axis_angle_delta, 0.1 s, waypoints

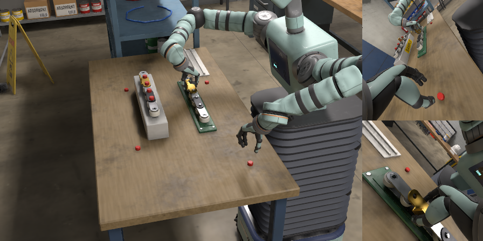R 439 -167 53, 12 -2 -99, -99 -7 -12, 16, tips 13 18 105, 14 57 105, 5 38 54. L 344 332 73, 0 0 -100, -51 86 0, 37, tips 13 -15 104, 20 -64 105, 5 -63 105. Base. Camera 771 1465 936, -15 -83 -53, -98 20 -4

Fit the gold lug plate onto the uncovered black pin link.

right position: -0.1 0.0 -0.3; rotation: 0.36 -0.93 0.00 0.7; gripper: 0.1; thumb: 0.1 0.7 -0.1; index: 0.0 -0.5 -0.1; middle: 0.0 0.0 0.0
left position: 0.0 -0.1 0.1; rotation: 0.00 -0.22 0.97 0.3; gripper: 3.7; thumb: 0.0 0.0 0.0; index: 0.0 0.1 0.0; middle: 0.0 0.0 0.0
base: 0.0 0.0 0.0
